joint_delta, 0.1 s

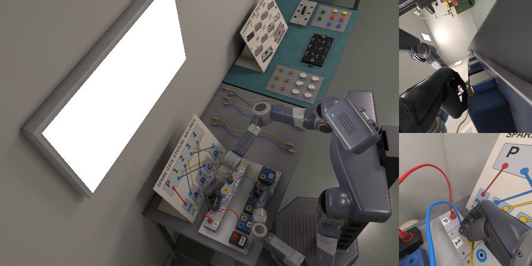R joints 11 74 -82 75 63 -45 63, 552 151 76, -18 55 -81, 96 28 -2, 0, tips 16 35 125, 16 56 125, 7 45 63, -11 43 56, -22 42 51. L joints 80 48 -104 107 -53 59 21, 376 38 71, 57 -78 -26, 78 61 -13, 0, tips 15 -36 106, 19 -55 108, 6 -45 62, -10 -43 56, -22 -42 51. Torso joints 544. Base. Camera 369 759 1633, 16 -53 -83, -98 -14 -11

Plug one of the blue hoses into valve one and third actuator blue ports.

R502501501504499498503499t500510497i502490496m500500501r500500500l500500500 L502502500508498496502501t503488494i503513492m500500500r500501500l500500500 B500500500
